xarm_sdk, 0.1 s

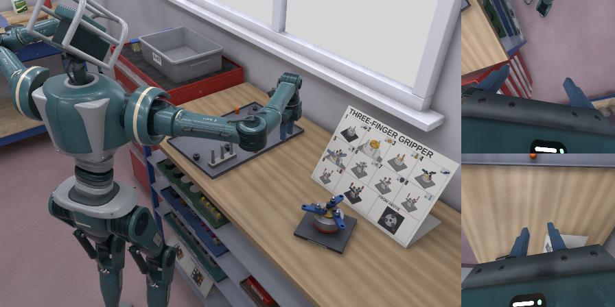R 360 -574 164, 0 0 -100, 96 -27 0, 38. L 331 250 287, 0 0 -100, -42 91 0, 110. Base. Camera -894 -841 1023, 75 29 -60, 35 -93 -1
right.set_servo_cartesian([359.7, -573.7, 164.2, 179.8, 0.1, 74.1])
right.set_gripper_position(290)
left.set_servo_cartesian([330.5, 250.2, 286.8, -179.8, 0.2, -155.0])
left.set_gripper_position(850)
base.move(0.0, 0.0, 0.0)

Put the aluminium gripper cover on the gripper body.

right.set_servo_cartesian([360.0, -575.0, 163.0, 179.8, 0.0, 74.1])
left.set_servo_cartesian([330.8, 248.5, 287.1, -179.9, 0.2, -155.0])
base.move(2.2, 0.6, 1.5)
